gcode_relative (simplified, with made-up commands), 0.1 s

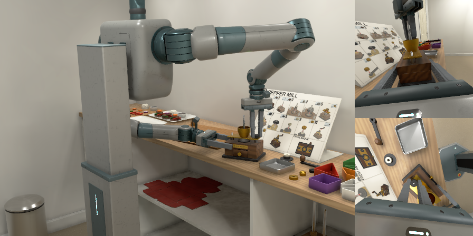R 534 -177 112, 0 0 -100, -88 47 0, 23. L 492 -79 58, 40 -91 -9, -92 -40 0, 100. Base. Camera -842 -1400 607, 59 78 -22, 79 -61 -3

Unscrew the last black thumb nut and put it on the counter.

T1 G91 G1 X0.0 Y0.0 Z0.0 A0.0 B0.0 C0.0 S38.1
T2 G91 G1 X0.0 Y0.0 Z0.0 A0.0 B0.0 C0.0 S89.9
